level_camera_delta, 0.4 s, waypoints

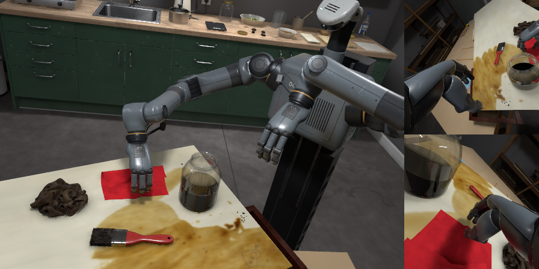R -85 729 822, 0 100 -1, 29 -1 -96, 22, tips 17 27 123, 25 66 125, 6 66 124, -14 67 121. L 257 496 752, 0 100 1, 62 -1 79, 58, tips 17 -10 124, 27 -84 125, 6 -84 125, -16 -84 121. Camera 1684, 7 53 84, 99 -14 0

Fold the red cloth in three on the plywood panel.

R498516504500500500501t500500500i500500500r500499500 L500500499500500500499t500500500i500500500m500500500r500501500
